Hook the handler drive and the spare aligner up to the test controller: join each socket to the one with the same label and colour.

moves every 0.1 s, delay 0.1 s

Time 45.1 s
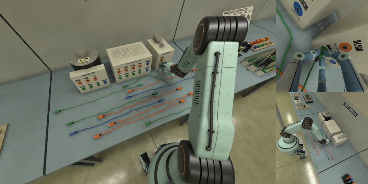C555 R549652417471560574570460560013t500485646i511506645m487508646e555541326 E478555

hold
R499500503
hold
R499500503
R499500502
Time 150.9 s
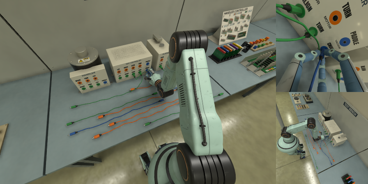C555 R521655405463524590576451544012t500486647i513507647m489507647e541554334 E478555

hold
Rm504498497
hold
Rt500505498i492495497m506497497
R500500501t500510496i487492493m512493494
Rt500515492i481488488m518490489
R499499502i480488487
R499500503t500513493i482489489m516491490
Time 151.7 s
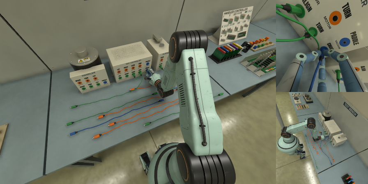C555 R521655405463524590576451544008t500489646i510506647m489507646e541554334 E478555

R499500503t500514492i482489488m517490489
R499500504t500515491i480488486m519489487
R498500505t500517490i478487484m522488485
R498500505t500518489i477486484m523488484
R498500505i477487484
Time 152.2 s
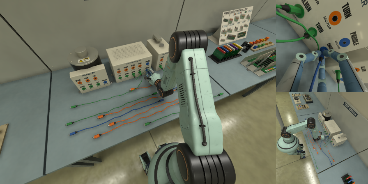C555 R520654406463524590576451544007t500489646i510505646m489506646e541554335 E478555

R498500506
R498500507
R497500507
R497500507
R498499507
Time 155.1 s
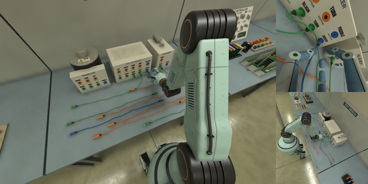C555 R529646393473540587577455545032t500476646i521512647m480512647e543535321 E478555

R526495507496517500500
R532496509496517500500
R538496512496518500500
R540497514496518500500
R541497516497517500500
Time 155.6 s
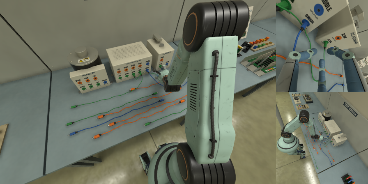C555 R546644396501548588588458522032t500476646i521512647m480512647e543530317 E478555

R543496518497517500500
R544497519496518500500
R545497518496518500500
R545499517496517500500
R542500516496517500500
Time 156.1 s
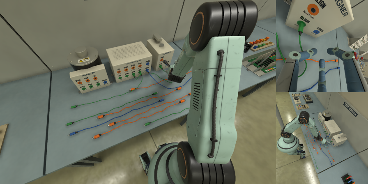C555 R573642406530554579591460493032t500476646i521512647m480512647e548531318 E478555

R540500516497518500500
R539501515498518500500
R538504514499517500500
R538508514500517499500
R537513514500518499500
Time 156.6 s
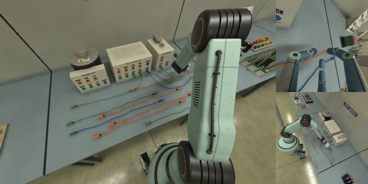C555 R593643413550558565586460469032t500476646i521512647m480512647e552537323 E478555

R536516514500518499500
R537519513500517499500
R536520513500517500500
R536521513500517500500
R528518510500513499500
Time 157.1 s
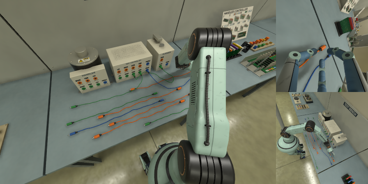C555 R615653421570558543570460441032t500476646i521512647m480512647e559557336 E478555

R519513507500509499500
R510506503
hold
R500500500
hold
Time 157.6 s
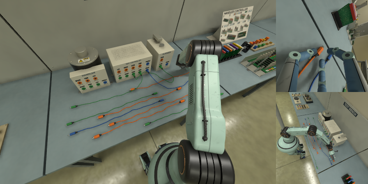C555 R623658423574557534562459434032t500476646i521512647m480512647e561564338 E478555

hold
R500500500500501500500
hold
hold
R506504503500501500500
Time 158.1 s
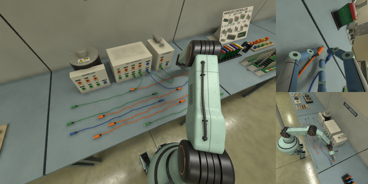C555 R623658423575557534562459433032t500476646i521512647m480512647e561564339 E478555

R511507506500502500500
R510509506500502500500
R507508504
R503506501500501500500
R501503500
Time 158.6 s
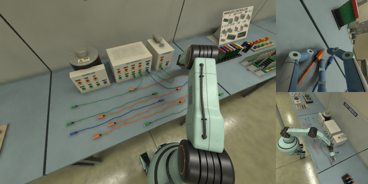C555 R627661425576557532560459431032t500476646i521512647m480512647e563570340 E478555

R500503500
R500504500
Rt500499501
R500503499t500498501
Rm499499500
Rt500497501m498499500
hold
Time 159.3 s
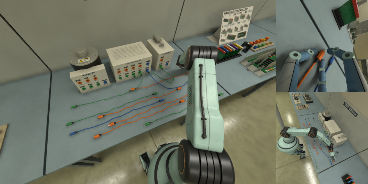C555 R627662426576557532560459431031t500478646i521512647m480512646e563571341 E478555

Rt500496502
hold
Rt500496502
Rt500503501i495497500m503497501
Rt500510501i489494500m509494501
Rt500506500i494496500m505496500
Rt500505498i495497497m505496497
Rt500503498i496498498m504496497
R500501500t500505498i495498498m506496497
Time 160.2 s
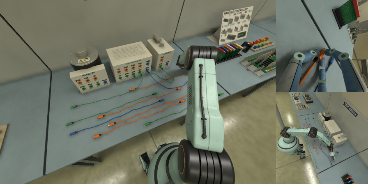C555 R627662426576557532560459431017t500484647i514508646m485510647e563571341 E478555

Rt500505499
hold
Rm504495498
hold
hold
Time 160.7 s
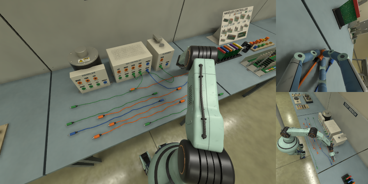C555 R627663426576557532560459431012t500485647i509506644m486510646e563571341 E478555

hold
R500492500
R500483500500499500500
R499480499500494500500
R496482498500489500500
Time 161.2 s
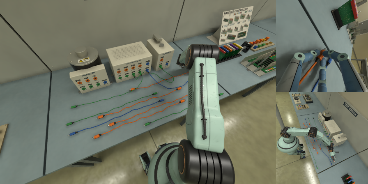C555 R626659425575557532560459432013t500485647i509506644m486510647e563568340 E478555

R491485495500486500500
R485487493500485500500t500505498i500499500m505493498
R480489492500485501500t500504498m504494498
R476490491500484501500t500505498i499499500m505493497
R474492491500484500500i498499499m506492496
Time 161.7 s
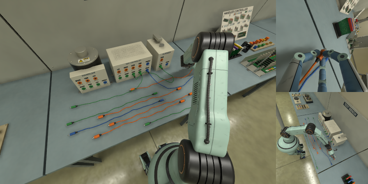C555 R620651423565557550576459449012t500485647i509505644m486510647e562553333 E478555

R472493491500484500500t500506497i497498498m507491495
R473493491500484500500t500507497i497498498m508491495
R474493491500484500500i498499499m507492496
R476493493500485500500i498499499m508491496
R477492494499484501500t500508497i497499499m508490495
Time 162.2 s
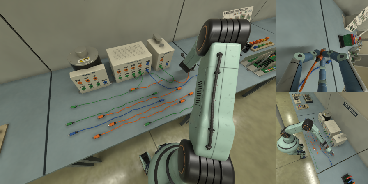C555 R603646418545557569588459476011t500485647i508504644m486510647e559540325 E478555

R477492494499484501500t500508496i496498498m509490494
R477491493500484500500
R477491494500484500500i497499498
R476491494500483500500
R476492494500483500500
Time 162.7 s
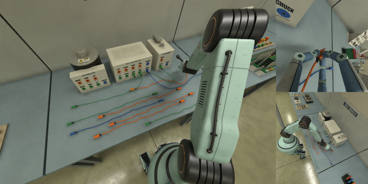C555 R590642415523557579591459503010t500485646i507504643m486509647e559533319 E478555

R476493495500484501500
R475494495500484501500
R474494494500483500500i498499499m508489494
R473495495500483500500
R473497496500484500500
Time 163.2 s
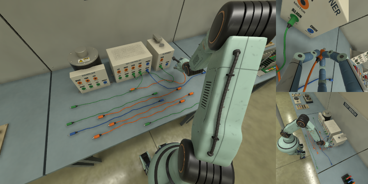C555 R577638412501557582587459528010t500485646i507504643m486509647e559530315 E478555

R472497498501485501500
R470497500501485501500
R468497503502485501500
R467498507503486501500
R473500507502489501500
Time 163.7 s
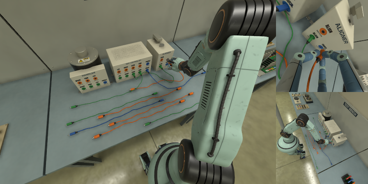C555 R560636411478556580576459550010t500485647i507504643m486509647e557529315 E478555

R481500505502492501500t500508497i500501501m506489495
R490500502t500507497i501501501m506490496
Rt500506497i502501501m505491496
hold
Rt500506498m505493497
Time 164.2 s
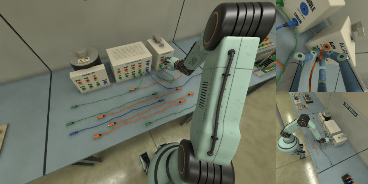C555 R551636413467553578570458558011t500485647i508505644m486509647e556531317 E478555

Rt500505498m504494497
hold
hold
R499499502
R498499504500501500500
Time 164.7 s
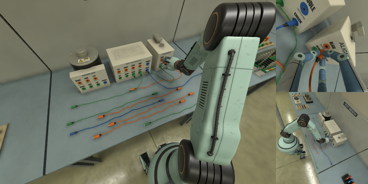C555 R551636413467553578570458558012t500485647i509505644m486509647e556531317 E478555

R498499505501502500500
R498499505501503500500
R498499503
R498499502
R499500502
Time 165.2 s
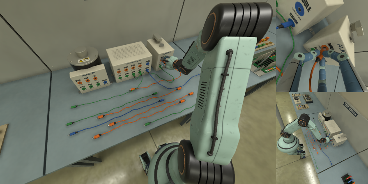C555 R550636415470553579572458555012t500485647i509505644m486509647e555531318 E478555

R499500502
hold
R499500501
hold
hold
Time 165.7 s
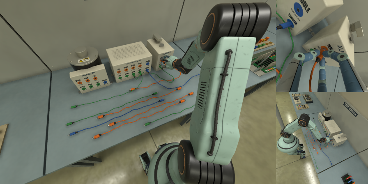C555 R549636416470553580572457555012t500485647i509505644m486509647e555532318 E478555

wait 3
R500500502t500507497i498499499m507492496
R500501503i497498499
hold
R499500502t500508496i497498498m509491495
R499500503t500510495i496497497m510489493
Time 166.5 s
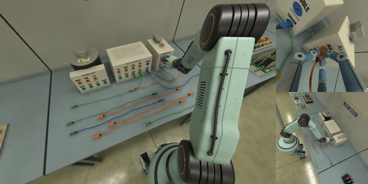C555 R549636417470553579572458555011t500485647i507504644m486509647e555532318 E478555

Rt500511495i494497497m512488493
Rt500512494i493496496m513487491
Rt500513494i492495495m515487490
Rt500514493i491495494m516486490
hold
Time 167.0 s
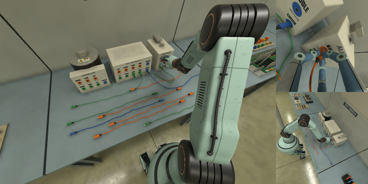C555 R549636417470553579572457555009t500486646i506504643m486509647e555532319 E478555

Rm515486490
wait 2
R499501502t500515492i489494493m517485488
R499501503
R498501504
R498501504i489494492
R498501504
R499501505
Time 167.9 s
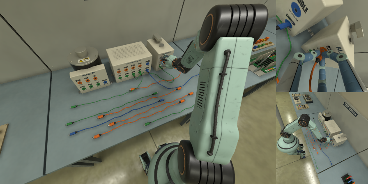C555 R549636418470553580572457555009t500486646i506504643m486509647e554532319 E478555

R498501506
hold
R497502506
hold
R498502507
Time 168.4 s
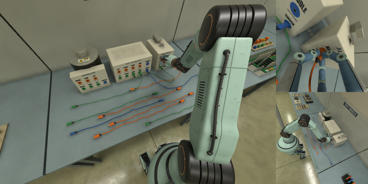C555 R548636419470553579572458555009t500486646i505503643m486508646e554533319 E478555

R498501506
R498501505
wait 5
R499501502
R500500499t500512495i492496496m514489492
R501500499t500504499i497499499m505496498
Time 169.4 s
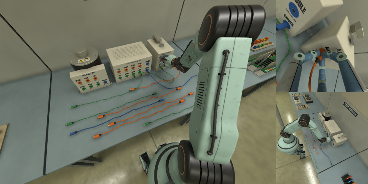C555 R548636419470553579572458555009t500486646i505503642m486508646e554533319 E478555

R501500499t500499500i501500500m499500500
Rt500497500i503502500m497501500
R501500498t500495499i505503500m496502499
R503500493t500492499i511506502m493503499
R505500489i511506503
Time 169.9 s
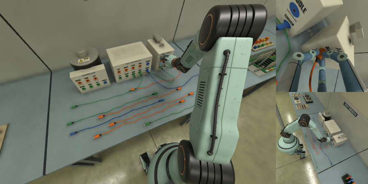C555 R549636418470553579572458555015t500482647i507505643m484510647e554533319 E478555

R503500492t500496500i510505503m497501500
R501500497i506503502
hold
Ri502501501
R500499498i501500500
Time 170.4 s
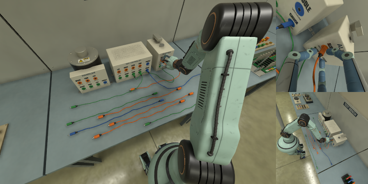C555 R550636415470553580572458555031t500476646i520511646m479512646e555531318 E478555

R502494488499499500500t500503499i496498498m505497498
R504489477498498499500t500499500i500501500m500501500
R503486470497498499500t500504499i495497498m505497498
R500486468496497499500t500509497i489494496m511494496
R492492473497493499500t500514494i483490491m517490491
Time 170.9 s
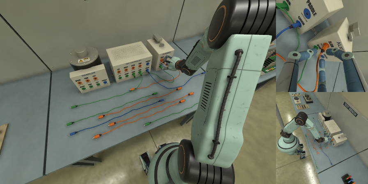C555 R551632407469555578570458558028t500477646i518511645m481511646e555526311 E478555

R484498480499490500500t500497501i505503502m496502502
R478502483499488500500
R474502482499488500500
R470503481500488500500
R465504480500487500500i501501501m499501501
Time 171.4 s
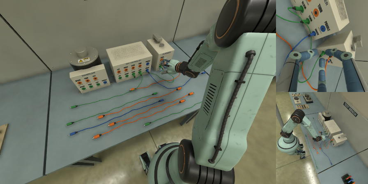C555 R542630394457557570559459570027t500478646i518510646m482510646e553521305 E478555

R462504479500488500500t500500501i500500501
R461504478500488500500
R459504479500488501500
R457504480500488501500
R456504479500488500500
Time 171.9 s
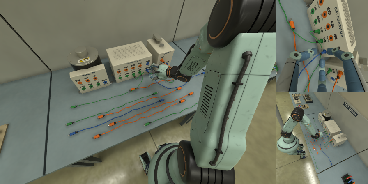C555 R521632382442557559541459581029t500477647i519511647m481511647e548520304 E478555

R455504477499488500500
R454505476499488500500
R453506476500487500500t500501500
R452507478500487501500
R451507480500488501500
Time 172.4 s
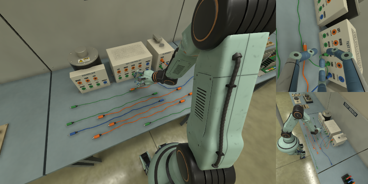C555 R495635370431558544522459588029t500477647i519511647m481511647e540520304 E478555

R452507481500488500500
R454506481500488500500
R455506482500488501500
R457505484500488501500
R458507484499488500500
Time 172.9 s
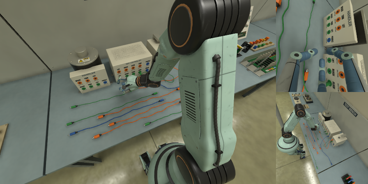C555 R467639357422557526500459591028t500478647i519511647m481511647e527525306 E478555

R460508484500489500500
R459508485500489500500
R459507488500489500500
R459509488500489501500
R460510487500489501500
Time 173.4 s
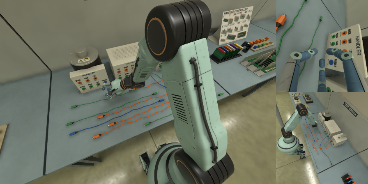C555 R444643349419557509481459589028t500478647i519511647m481511647e515531309 E478555

R458511486500489500500
R458512487500489500500
R458512488500489500500
R458512490500489500500
R458512491500489500500
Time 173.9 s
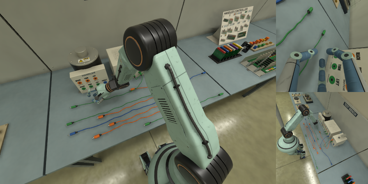C555 R423648342418557493464459584028t500478647i519511647m481511647e505539311 E478555

R458513491500489501500
R458514491500489501500
R459514492500490500500
R466512494500492500500
R477508496500494501500
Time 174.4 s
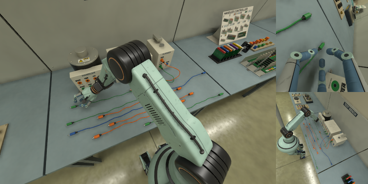C555 R400656337422558477448459575028t500478647i519511647m481511647e492554313 E478555

R490503498
R497501500
R500500500
hold
hold
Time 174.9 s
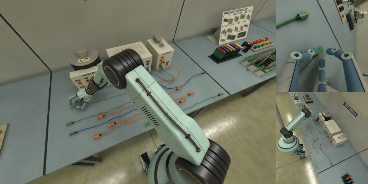C555 R394658335423557472444459572028t500478647i519511647m481511647e488560313 E478555

hold
R495503498500501499500
R491506496
R492508495
R495507497500501500500
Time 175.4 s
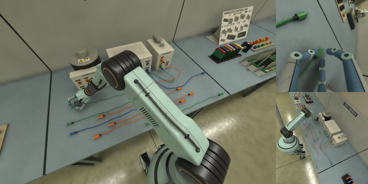C555 R392660334423558473444459573028t500478647i519511647m481511647e487561313 E478555

R498505499
R500504499
R500503500
R500503500
Rt500499500
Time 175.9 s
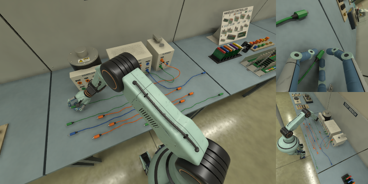C555 R391662334423557474445459573028t500479647i519511647m481511647e485562313 E478555

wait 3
Rt500498501m499499500
hold
hold
R501503500t500504501i495497500m504497500
Rt500504500
R500504500t500505500i495497500m504497500
Rt500505500i495497500m505497500
Rt500504500i495497499m504497500
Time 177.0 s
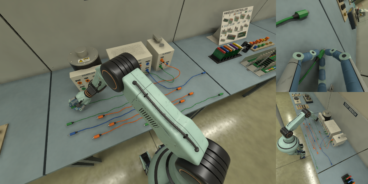C555 R391662334422557474445460573018t500484646i515509647m485509647e485563313 E478555

Rt500500499i497498499m502498499
Rt500501498i497498497m503496497
Rt500501499
Rt500504500i497498499m505496498
hold
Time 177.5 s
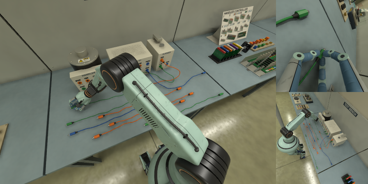C555 R391663334423557474445460573011t500485646i509505644m487508646e485563313 E478555

hold
hold
hold
R499493501i499500499m504494497
R500485500500501500500t500503498
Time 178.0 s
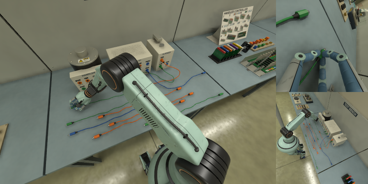C555 R391663334423558474445460573009t500486647i508504645m488509647e485563313 E478555

R508484497500505500500t500503498
R518489494501509500500
R530493492501511500500i501500501m503495498
R539496491500512500500
R543497491500512500500
